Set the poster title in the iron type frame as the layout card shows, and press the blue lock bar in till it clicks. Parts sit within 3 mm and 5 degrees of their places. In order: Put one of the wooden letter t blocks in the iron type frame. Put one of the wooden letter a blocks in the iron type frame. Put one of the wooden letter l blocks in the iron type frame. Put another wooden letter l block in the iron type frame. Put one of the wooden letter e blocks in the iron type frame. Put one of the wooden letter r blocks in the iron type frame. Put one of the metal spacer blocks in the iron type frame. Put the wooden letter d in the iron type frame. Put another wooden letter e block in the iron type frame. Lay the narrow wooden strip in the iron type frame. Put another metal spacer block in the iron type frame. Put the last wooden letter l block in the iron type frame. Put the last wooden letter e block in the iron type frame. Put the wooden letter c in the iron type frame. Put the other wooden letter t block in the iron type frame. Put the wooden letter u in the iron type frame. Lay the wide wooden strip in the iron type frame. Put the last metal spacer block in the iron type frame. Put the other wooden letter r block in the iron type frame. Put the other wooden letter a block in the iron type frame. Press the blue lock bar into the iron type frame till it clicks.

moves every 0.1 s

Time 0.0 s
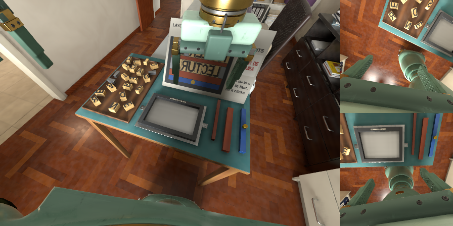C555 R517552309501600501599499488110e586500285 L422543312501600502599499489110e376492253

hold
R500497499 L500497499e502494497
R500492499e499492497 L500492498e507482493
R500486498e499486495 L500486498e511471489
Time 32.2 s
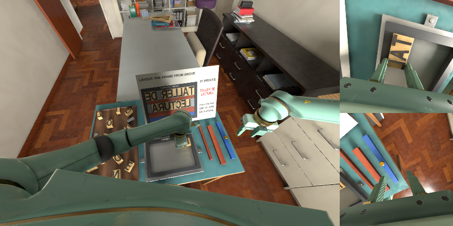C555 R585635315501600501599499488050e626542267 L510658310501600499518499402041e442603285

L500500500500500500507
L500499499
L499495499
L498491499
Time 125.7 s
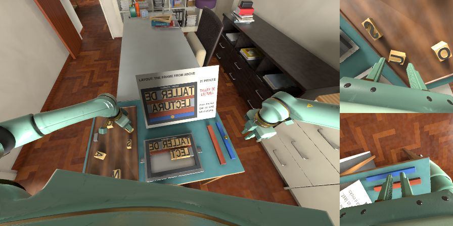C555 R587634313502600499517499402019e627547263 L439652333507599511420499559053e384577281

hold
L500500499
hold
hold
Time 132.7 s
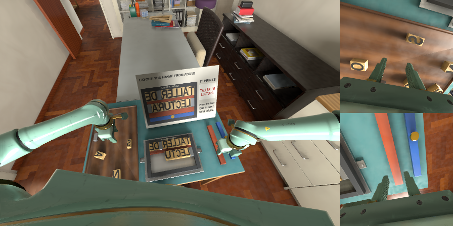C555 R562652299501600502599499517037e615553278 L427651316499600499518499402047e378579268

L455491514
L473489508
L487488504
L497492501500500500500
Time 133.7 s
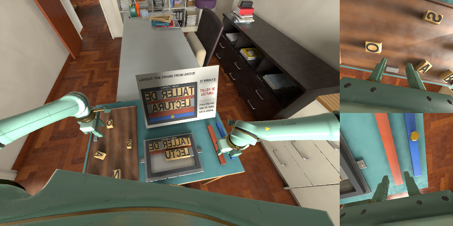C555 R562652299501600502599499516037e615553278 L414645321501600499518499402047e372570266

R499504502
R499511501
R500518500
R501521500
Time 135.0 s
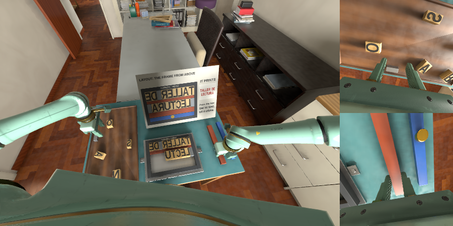C555 R562662300501600502599499517024e612559279 L414646321501600499518499402047e372570266

R500495500
R500490500
R500481499
R498474499500501500500
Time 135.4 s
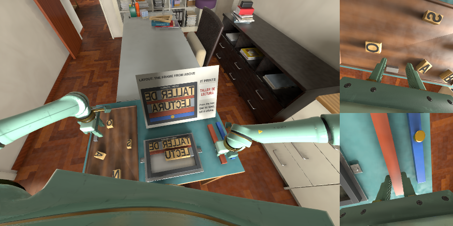C555 R562658300501600502599499517024e614556279 L414646321501600499518499402047e372570266

R491474498500505500500
R481479496500511500500
R462489493501523500500
R444496490501533500500
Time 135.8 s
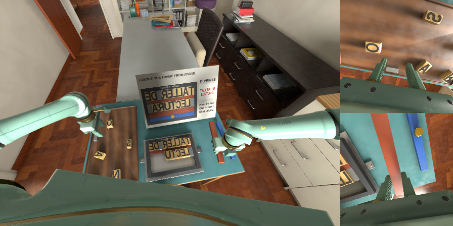C555 R554650298501600502600499499024e612555281 L414645321501600499518499402047e372570266

R432499488501540500500
R428498487502543500500 L500500500
R426499486502545500500
R425500485502545500500e435530516
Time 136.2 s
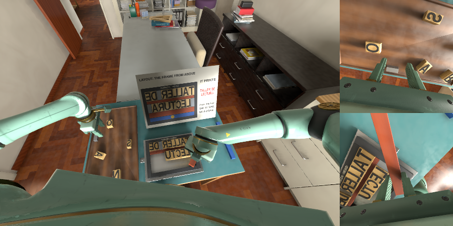C555 R525649293504600502581498442024e591569290 L414646321501600499518499402047e372570266

R426500485501545500500e428517516
R429500486501543500500e427505514
R440502488501537500500e436501508
R454504491501528500500e452504500
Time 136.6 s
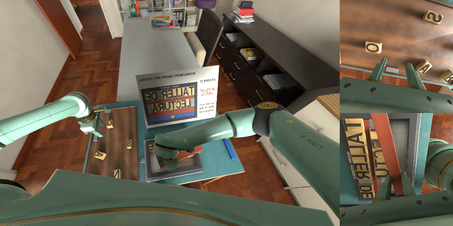C555 R497650287506600500533498406024e562573296 L414646321501600499518499402047e373570266

R474506495501517500500
R489507497501508500500
R498505499
hold
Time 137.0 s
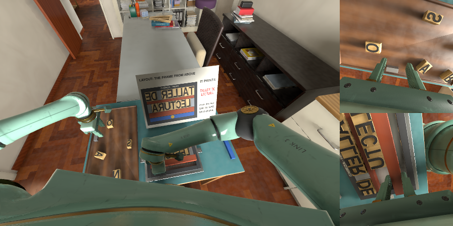C555 R490653285506600500518499402024e554576294 L414646321501600499518499402047e372570266

hold
hold
hold
R501502500
R501505500
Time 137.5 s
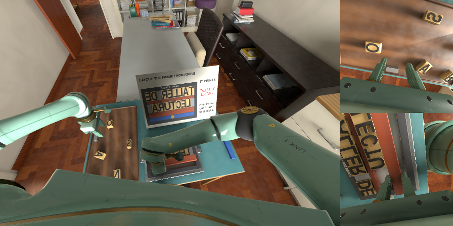C555 R490653285506600500518499402024e554576294 L414646321501600499518499402047e372570266

R500508500
R500510500
R499507499
R498503499
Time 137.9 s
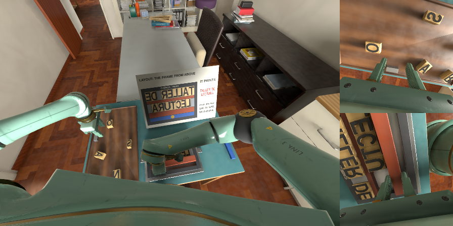C555 R490657285506600500518499402024e554578293 L414646321501600499518499402047e372570266

R498500499500500501500
R498500500
R498501499499500503500
R499502499499500504500
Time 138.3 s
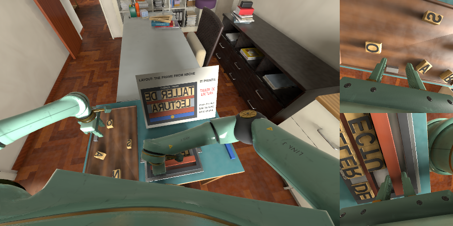C555 R489657285504600500518499402024e554579293 L414646321501600499518499402047e372570266

R499503499
R499503499
R499504499500500501500
R500506498
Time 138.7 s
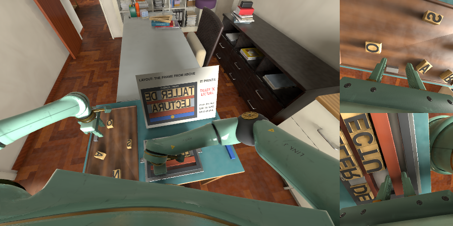C555 R490659285502600499517499402024e556580292 L414646321501600499518499402047e372570266

R500505498
R500503499
hold
hold
hold
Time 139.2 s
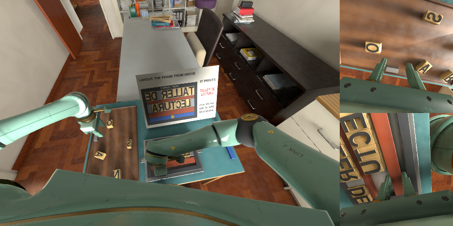C555 R490660285502600499518499402024e556581291 L414646321501600499518499402047e372570266

R499499500500500500515 L499500499500503500482
R499499500500500500506 L498501499500508500500
R500495500 L494502499500519500500
R501490498 L490504498500530500500e498500495
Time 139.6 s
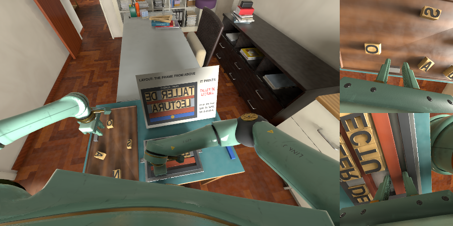C555 R489660285502600499518499402030e556580291 L413646320501600499505499400029e372570266

R505483501 L487505498500540500500
R512479503 L485507497500546500500
R528481508 L484506497500550500500
R545487513 L485507497500550500500
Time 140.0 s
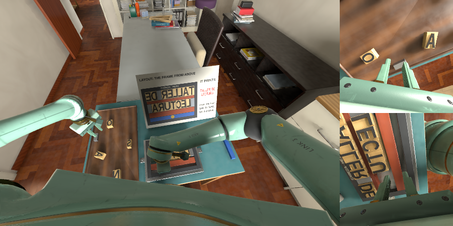C555 R495652286501600500518499402030e562575295 L406649319500600498445498417029e371568263

R560494517 L486506498500549500500
R568499519 L487506498500546500500
R572500520 L488505497500537500500
R573500520e563483479 L492503497501526500500
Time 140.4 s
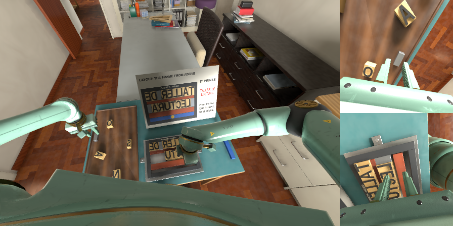C555 R522650294501600500518499402030e588568292 L399652319499600498406499466029e369567262

R573500520e558483474 L496501499501514500500
R572501520 L499500500500506500500
R573501521
R573499521
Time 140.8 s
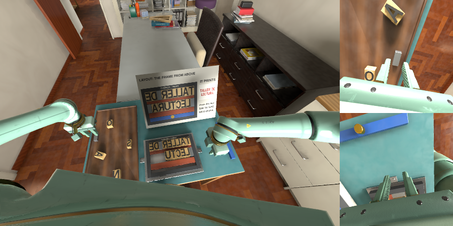C555 R552651303501600499518499402030e610561281 L397652319499600498402499479029e369566262

R572494521
R568487520
R556477516
R542469512
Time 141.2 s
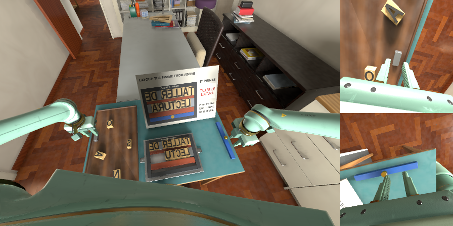C555 R580646311501600499517499402030e623552269 L397652319499600498402499479029e369566262

R523469506
R510474502
R502484500
R500493500
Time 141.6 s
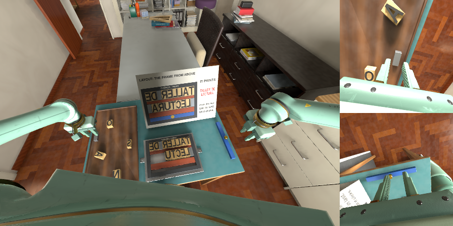C555 R586635313501600500518499402030e627546264 L398652319499600498402499479029e369566262

hold
hold
L499503499
L499507499
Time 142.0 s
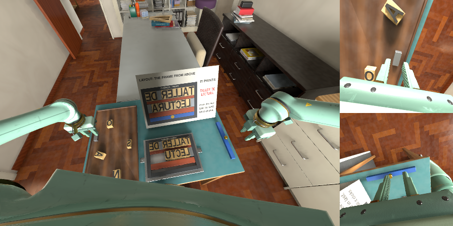C555 R586635313502600499518499402030e627546264 L397653319499600498402499479029e369566262

L499514500
L500520500
L500519499
L500514499
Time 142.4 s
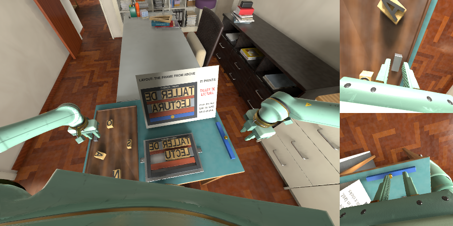C555 R586635313502600499518499402030e627546264 L397660319499600498402499479029e371571262

L500507500
L500502500501499500471
hold
hold
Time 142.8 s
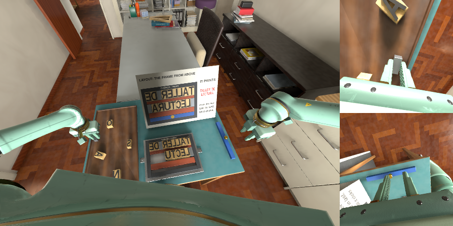C555 R586635313502600499518499402030e627546264 L397662319499600499402499478017e372572262

hold
L500499500
L500495500
L500490500
L501482499
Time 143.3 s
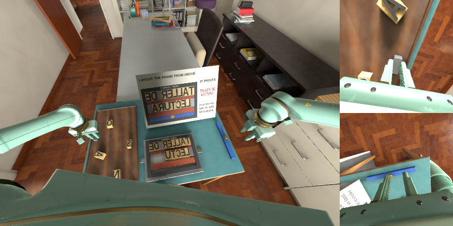C555 R586635313502600499518499402030e627546264 L397660319499600499402499478017e371571262

L504477498
L515478494499501500500
L528483489
L547491483
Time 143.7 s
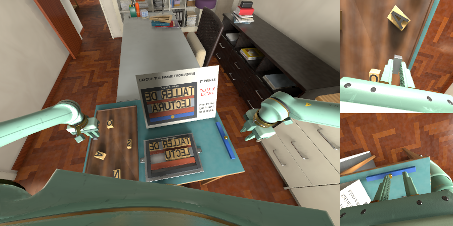C555 R586635313502600499518499402030e627546264 L403651317499600499402499479017e369567262

L562497479
L570500476500501500500
L571500475e527540509
L572500475e533543511
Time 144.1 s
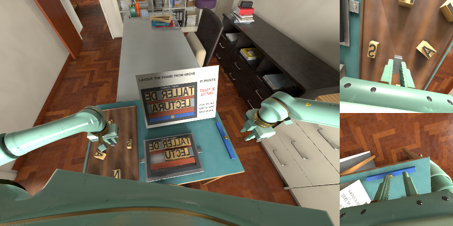C555 R586635313502600499518499402030e627546264 L431651308499600499402498480017e377579265

L571500476500501500500e540542513
L571499476e546540514
L571500476e551537514
L567501477499501499500e552533512
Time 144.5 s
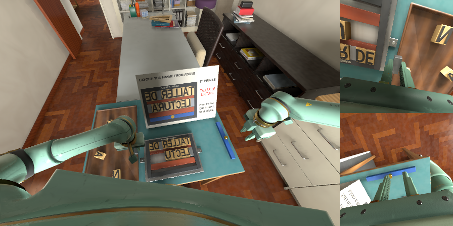C555 R586635313502600499518499402030e627546264 L460651297498600499402498481017e395596271

L559501480e550526509
L541504485
L523508491
L509508496
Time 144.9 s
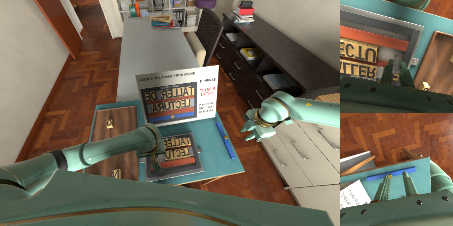C555 R586634313502600499518499402030e627545264 L478653291499600498402498482017e411604273

L502504499
hold
L499500500501500500500
hold
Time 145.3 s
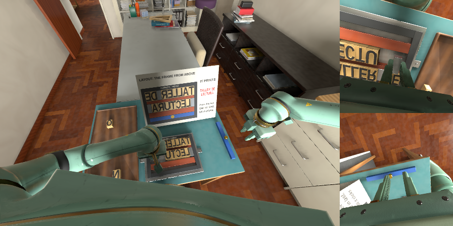C555 R586634313502600499518499402030e627545264 L479654291499600498402499482017e411604272

hold
L500503500
L500506499
L500511499
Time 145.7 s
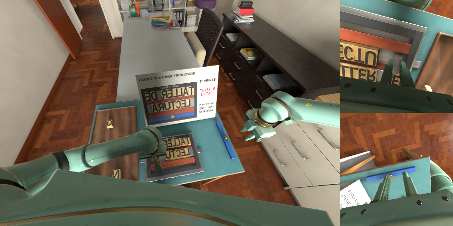C555 R586634313502600499518499402030e627546264 L479655291499600499402499482017e412604272

L500515499
L499514500
L498509501
L498504502
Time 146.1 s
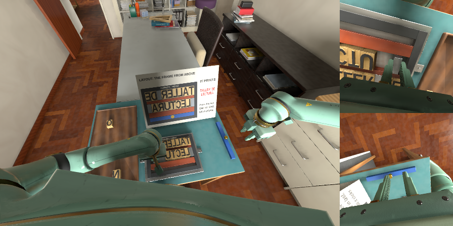C555 R586634313502600499518499402030e627546264 L479660291499600499402499482017e411605271

L499501501
hold
hold
L500500500500500500515
